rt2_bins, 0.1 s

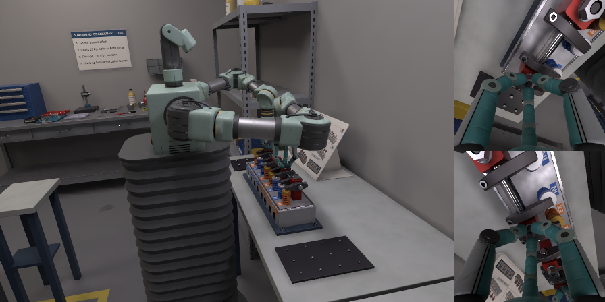R 424 -52 176, 0 0 -100, -55 83 0, 11, tips 0 -13 146, 14 3 147, -9 10 145. L 424 171 176, 0 0 -100, -44 -90 0, 11, tips 0 13 146, 12 -7 146, -11 -8 147. Base. Camera 34 -1056 625, 15 93 -34, 98 -18 -6

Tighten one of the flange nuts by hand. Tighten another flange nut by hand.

0 128 128 128 128 128 128 213 128 128 128 128 128 128 128 128 128 128 128 128 128 128 128 255 128 128 128 128 128 128 128 128 128 128 128 128
